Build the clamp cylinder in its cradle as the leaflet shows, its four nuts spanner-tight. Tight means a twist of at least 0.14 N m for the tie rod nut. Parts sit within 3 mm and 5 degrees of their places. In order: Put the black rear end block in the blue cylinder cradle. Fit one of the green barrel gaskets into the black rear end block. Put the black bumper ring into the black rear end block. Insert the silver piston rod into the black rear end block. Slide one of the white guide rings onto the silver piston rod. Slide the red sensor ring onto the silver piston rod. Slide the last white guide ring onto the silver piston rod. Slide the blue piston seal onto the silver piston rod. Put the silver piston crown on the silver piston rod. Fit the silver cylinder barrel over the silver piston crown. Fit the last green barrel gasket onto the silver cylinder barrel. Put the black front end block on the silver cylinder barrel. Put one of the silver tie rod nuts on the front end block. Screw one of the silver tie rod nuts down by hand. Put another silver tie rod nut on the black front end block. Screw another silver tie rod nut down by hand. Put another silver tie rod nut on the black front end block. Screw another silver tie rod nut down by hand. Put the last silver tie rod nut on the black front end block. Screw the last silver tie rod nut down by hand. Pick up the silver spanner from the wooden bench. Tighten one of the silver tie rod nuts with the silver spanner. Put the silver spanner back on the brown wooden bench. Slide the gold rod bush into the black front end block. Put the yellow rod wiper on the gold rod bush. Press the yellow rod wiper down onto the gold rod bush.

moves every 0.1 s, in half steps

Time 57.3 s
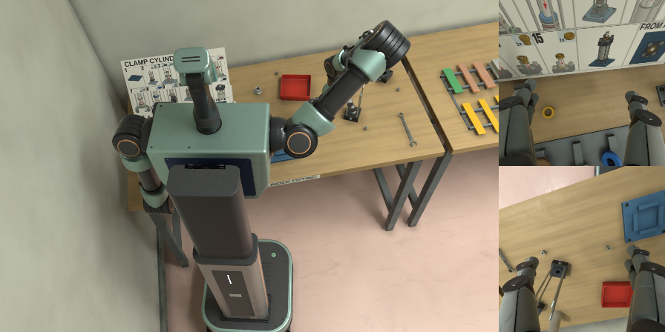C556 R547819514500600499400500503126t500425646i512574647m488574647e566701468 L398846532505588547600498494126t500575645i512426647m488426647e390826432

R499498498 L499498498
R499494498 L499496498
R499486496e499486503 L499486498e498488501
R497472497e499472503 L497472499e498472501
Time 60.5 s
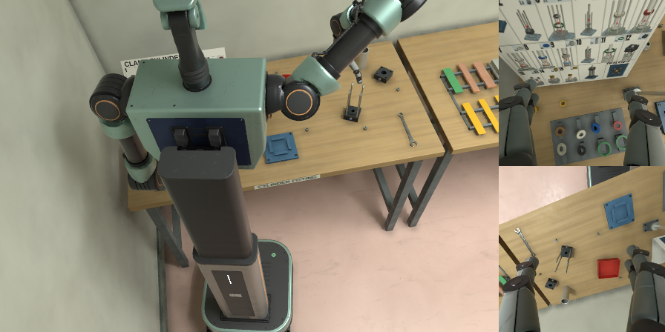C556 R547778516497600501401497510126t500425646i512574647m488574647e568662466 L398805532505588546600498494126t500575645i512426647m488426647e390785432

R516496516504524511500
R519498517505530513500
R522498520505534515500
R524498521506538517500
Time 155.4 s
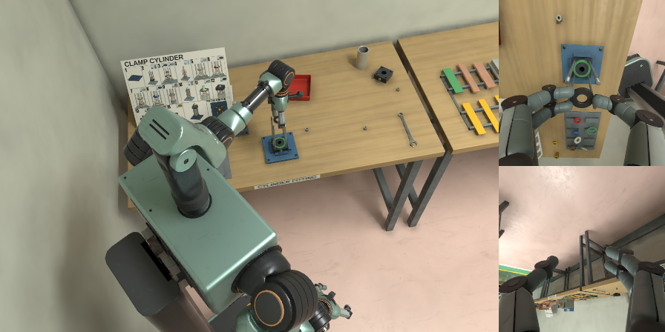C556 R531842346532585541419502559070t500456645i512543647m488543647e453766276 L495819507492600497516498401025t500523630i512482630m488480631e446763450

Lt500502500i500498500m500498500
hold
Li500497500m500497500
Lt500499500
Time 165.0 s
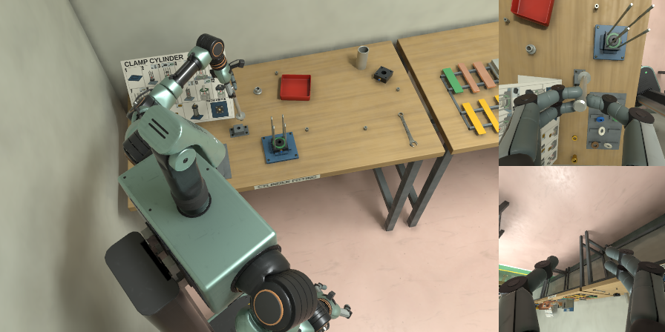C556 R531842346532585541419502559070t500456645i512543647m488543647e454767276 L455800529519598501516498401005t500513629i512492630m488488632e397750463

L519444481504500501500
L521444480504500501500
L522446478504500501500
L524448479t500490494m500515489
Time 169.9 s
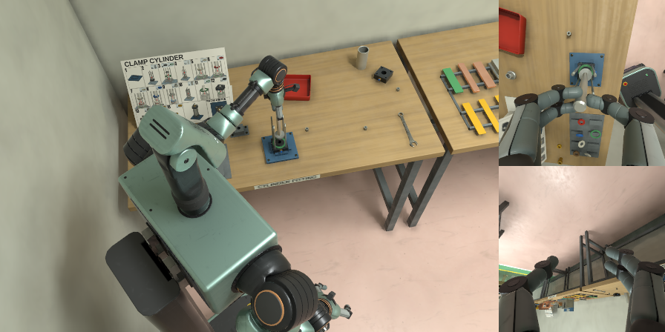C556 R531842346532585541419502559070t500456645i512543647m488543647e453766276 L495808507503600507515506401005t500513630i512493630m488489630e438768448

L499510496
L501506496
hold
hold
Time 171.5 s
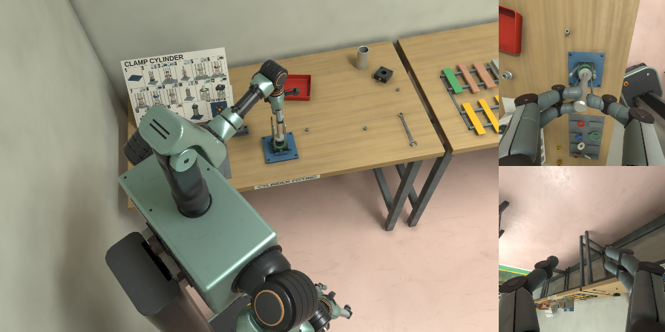C556 R531842346532585541419502559070t500456645i512543647m488543647e453766276 L495812506502600507515507401005t500513630i512493630m488489631e438769447

L497502499
hold
L499498498
hold
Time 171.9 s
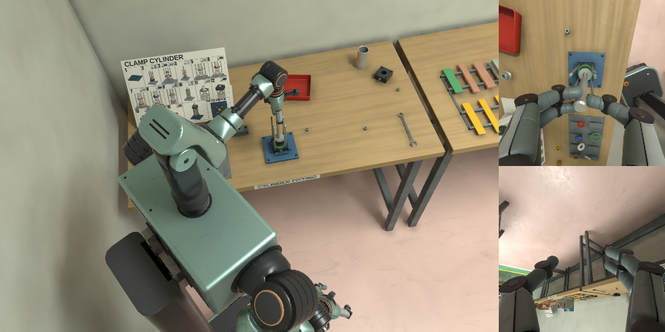C556 R531842346532585541419502559070t500456645i512543647m488543647e453766276 L495813506502600507515507401005t500513630i512493630m488489631e438769447

hold
hold
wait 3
L497496497
hold
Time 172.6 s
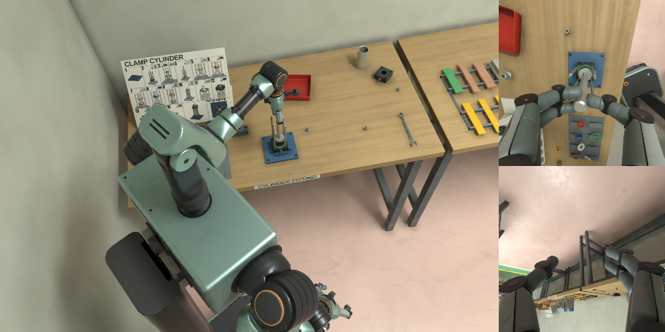C556 R531842346532585541419502559070t500456645i512543647m488543647e453766276 L495813506502600507515507401005t500513630i512493630m488489631e438769447

L496498499
hold
L497498499
L499498496
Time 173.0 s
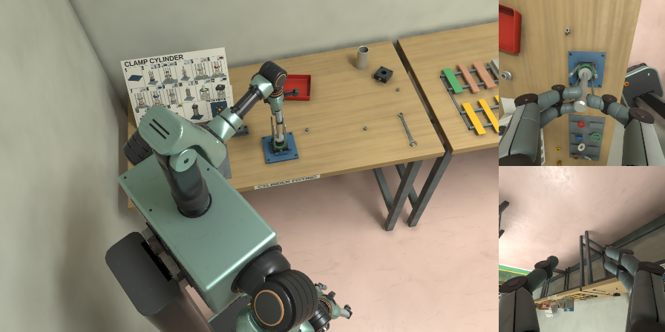C556 R531842346532585541419502559070t500456645i512543647m488543647e453766276 L494813507502600507515507401005t500513630i512493630m488489630e437769447

L497500497t500490494i500504498m500516487
hold
L499500498
L499500496
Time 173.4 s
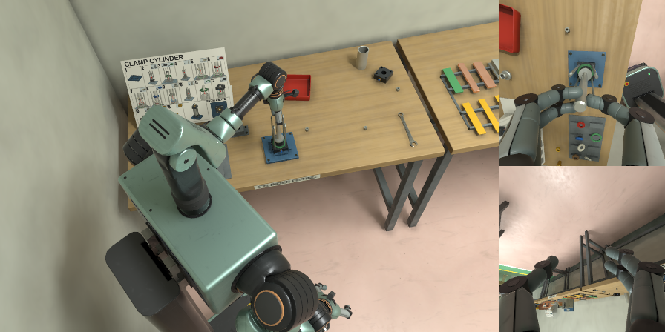C556 R531842346532585541419502559070t500456645i512543647m488543647e453766276 L494814506502600507515507401005t500513630i512493630m488489630e437769447

L499500496
L499502496
L499504498
L501504497
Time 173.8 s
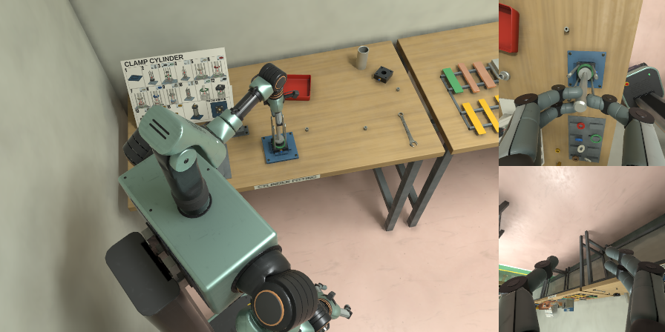C556 R531842346532585541419502559070t500456645i512543647m488543647e453766276 L494815506502600507515507401005t500513630i512493630m488489630e437769446

hold
L499500498
L497502499
L497504499
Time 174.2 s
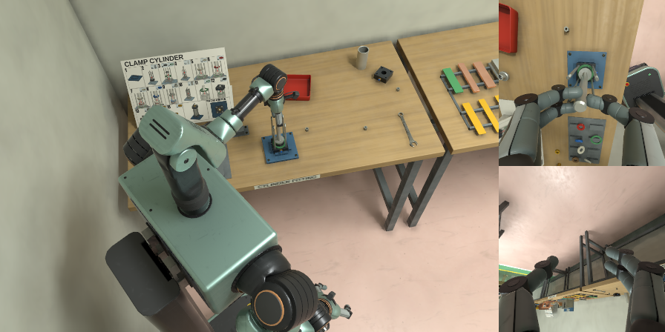C556 R531842346532585541419502559070t500456645i512543647m488543647e453766276 L494817507502600507515507401005t500513630i512493630m488489630e437769446

L499502496
L499500496
L501500497
L499500498
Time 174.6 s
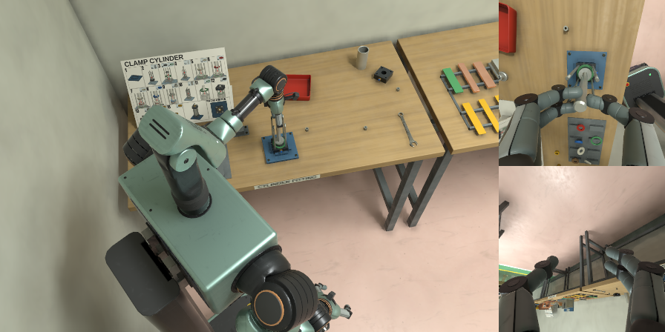C556 R531842346532585541419502559070t500456645i512543647m488543647e453766276 L494818507502600507515507401005t500513630i512493630m488489630e437769446

L499500496
hold
hold
L499498496
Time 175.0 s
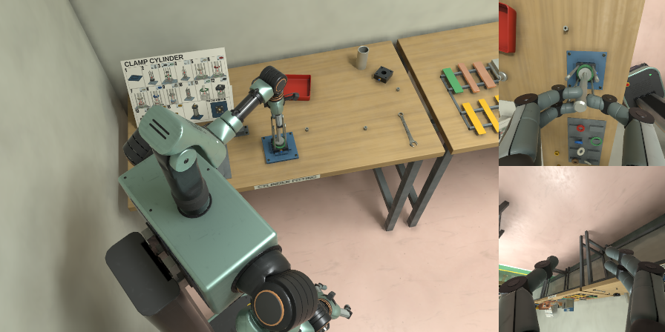C556 R531842346532585541419502559070t500456645i512543647m488543647e453766276 L494818506502600507515507401005t500513630i512493630m488489630e437769446

L499500496
L499502496
hold
L499496498
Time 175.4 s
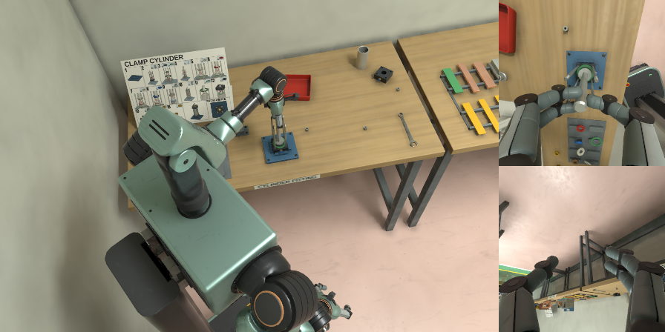C556 R531842346532585541419502559070t500456645i512543647m488543647e453766276 L494819506503600508515507401005t500513629i512493630m488489630e437769446

hold
hold
hold
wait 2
L497498497t500492496i500503499m500513490
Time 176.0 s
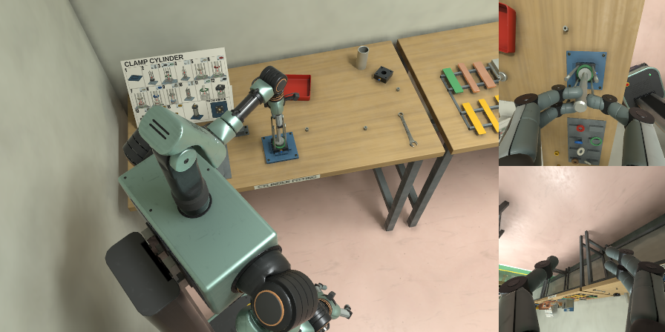C556 R531842346532585541419502559070t500456645i512543647m488543647e453766276 L494818506502600507515507401005t500513629i512493630m488489630e437769446

Lt500497499i500501500m500505497
Lt500501500i500499500m500499500
Lt500502500i500498500m500498500
Lt500504500i500496500m500496500
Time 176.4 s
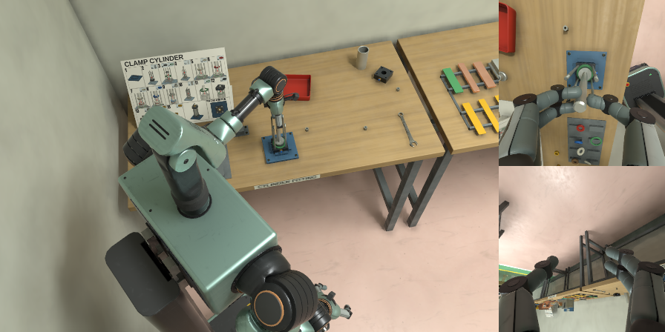C556 R531842346532585541419502559070t500456645i512543647m488543647e453766276 L494818506502600507515507401007t500514630i512492630m488488631e437769446

Lt500504500i500496500m500496500
L499498498t500511501i500485500m500488500
Lt500508500m500490500
Lt500505500i500490501m500493500
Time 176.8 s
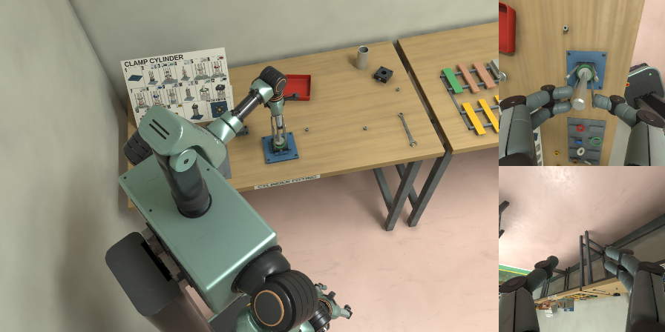C556 R531842346532585541419502559070t500456645i512543647m488543647e453766276 L494819506502600507515507401026t500523630i512481630m488479631e437769446

Lt500501499m500498500
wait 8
L497498499
hold
hold
hold
L499490498
L499480498
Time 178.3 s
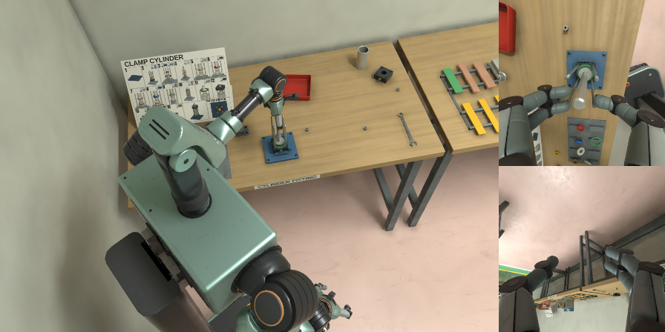C556 R531842346532585541419502559070t500456645i512543647m488543647e453766276 L494818506502600507515507401030t500524629i512477631m488477631e437769446

L501466497
L497456497
L485450493501504504500
L471450489500508506500t500503500i500496500m500497500
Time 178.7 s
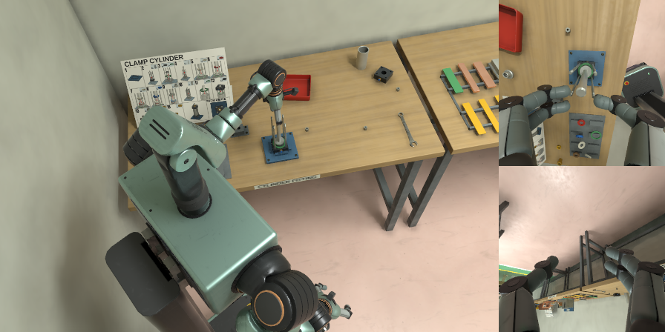C556 R531842346532585541419502559070t500456645i512543647m488543647e453766276 L493810506502600508514508401030t500524629i512477631m488477631e436769447

L450470484501514510500t500505500i500495500m500495500
L432494481502518512500
L424502476503522514500
L423502474501522515500
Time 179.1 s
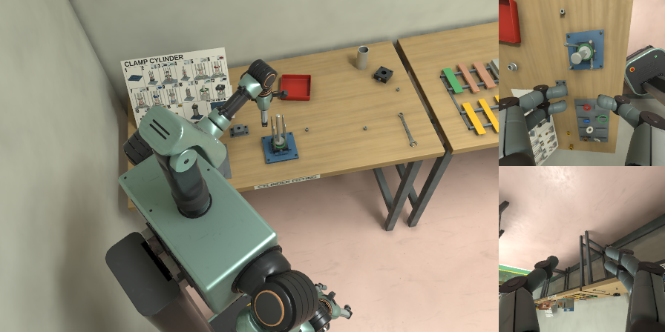C556 R531842346532585541419502559070t500456645i512543647m488543647e453766276 L480807503495599510501510401039t500529629i512473631m488472631e426771446

L425506473501522515500
L424510476501522515500
L425514480503522514500
L425518484503520514500
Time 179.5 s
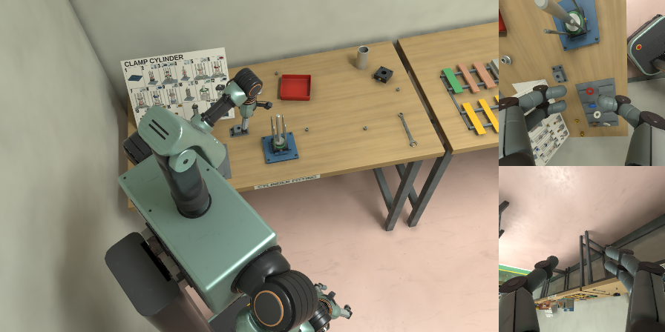C556 R531842346532585541419502559070t500456645i512543647m488543647e454767276 L466809499488598512486510402040t500529629i512472631m488472631e410772445

L424526482503520514500
L423530480501520515500
L427534479500520513500
L431538479502518512500
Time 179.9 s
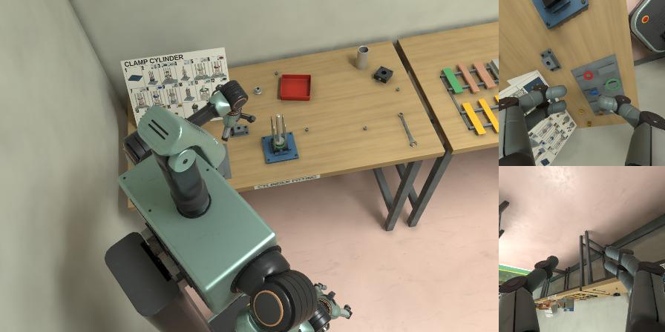C556 R531842346532585541419502559070t500456645i512543647m488543647e454767276 L450814496480597516471510405040t500529629i512472631m488472631e394769442

L435542478502518512500
L438544479501516510500
L439542483501518510500
L437540488502518512500
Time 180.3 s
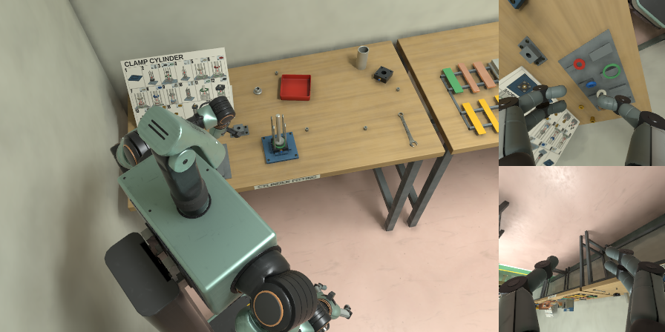C556 R531842346532585541419502559070t500456645i512543647m488543647e454767276 L436824492475595521458508410040t500529629i512472631m488472631e382765438

L437538490502518512500
L435540489502516512500
L437540488503516509500
L438540488503518509500
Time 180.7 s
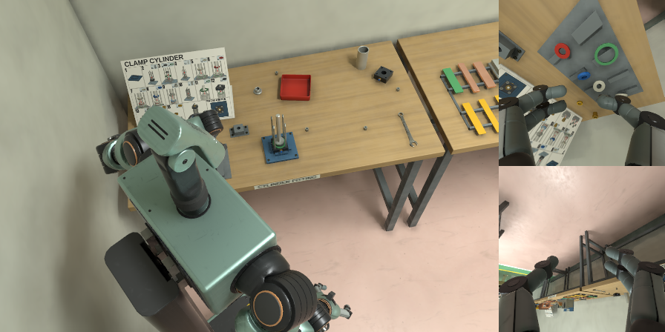C556 R531842346532585541419502559070t500456645i512543647m488543647e453767276 L421834490469591526445505417040t500529629i512472631m488472631e373761435

L438538486502518512500
L435540484502518512500
L438542486501516510500
L441546489501514510500
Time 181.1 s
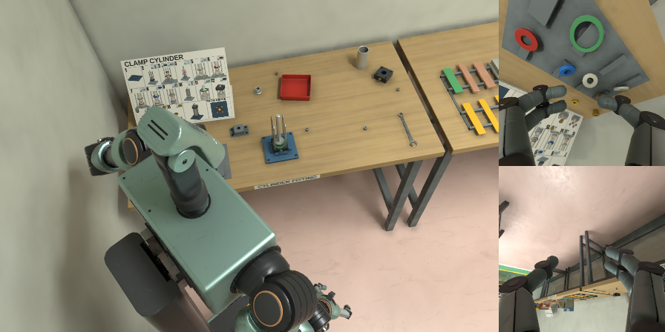C556 R531842346532585541419502559070t500456645i512543647m488543647e453767276 L407842488466588532434502425040t500529629i512472631m488472631e366757431

L449550501503510508500
L459554510501508504500
L472550516
L485540518
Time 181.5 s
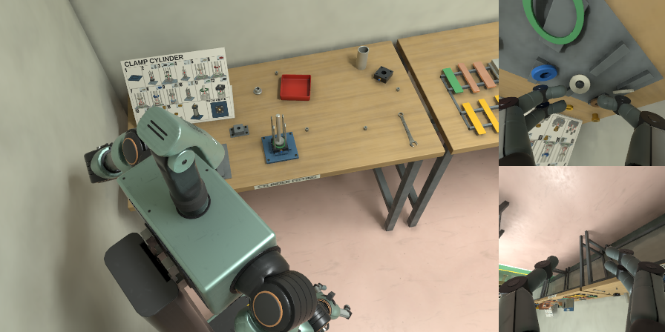C556 R531842346532585541419502559070t500456645i512543647m488543647e453767276 L398852489465587534430500429040t500529629i512472631m488472631e367760426

L492530513
L496520506
L498510501
hold
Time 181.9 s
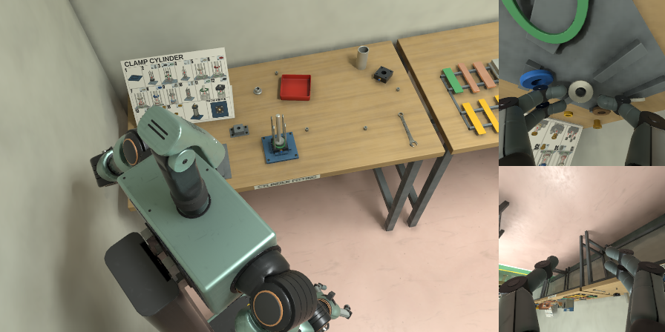C556 R531842346532585541419502559070t500456645i512543647m488543647e453767276 L397859492465587534430500429040t500529629i512472631m488472631e370764425

hold
hold
L500498500
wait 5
L502498499
hold
L502498499
hold
hold
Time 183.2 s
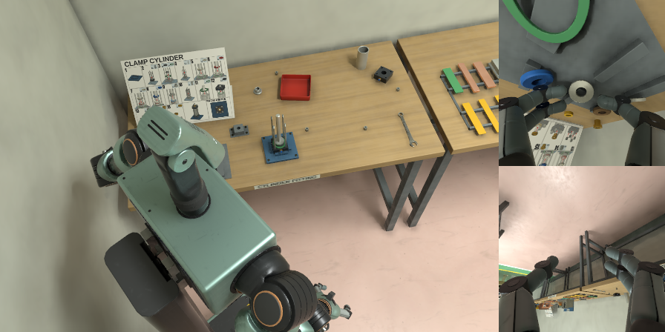C556 R531842346532585541419502559070t500456645i512543647m488543647e453767276 L397858492465587535430500429040t500529629i512472631m488472631e370764426

L500500500502496499500t500498500i500501500m500502500
L500500500504492499500
L502502499505488496500
L503502501506486494500
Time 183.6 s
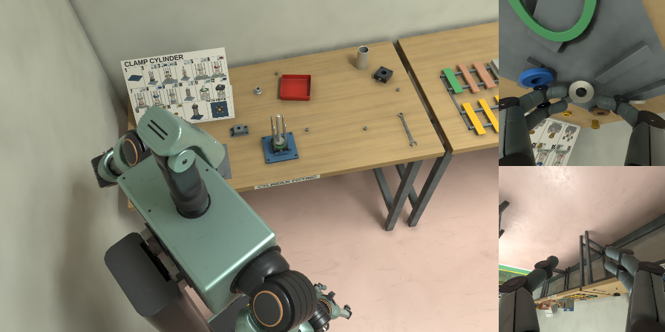C556 R531842346532585541419502559070t500456645i512543647m488543647e453767276 L396859492464587535434502425037t500527629i512473631m488473631e371764425

L503504501507482491500
L503504501509478490500
L502504499509476490500
L500506500508480493500
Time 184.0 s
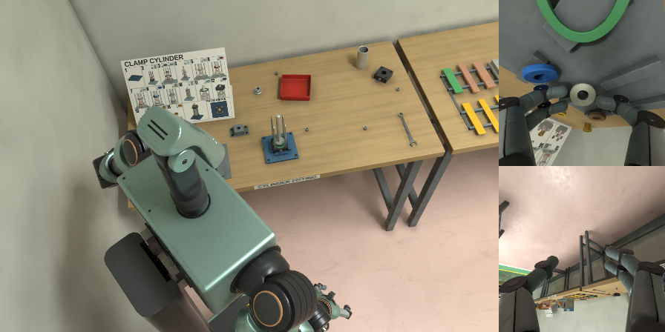C556 R531842346532585541419502559070t500456645i512543647m488543647e453767276 L397860493465587535444510418037t500527629i512473631m488474631e372765425

L499506503505488496500
L497506503
L499504503
L500504500
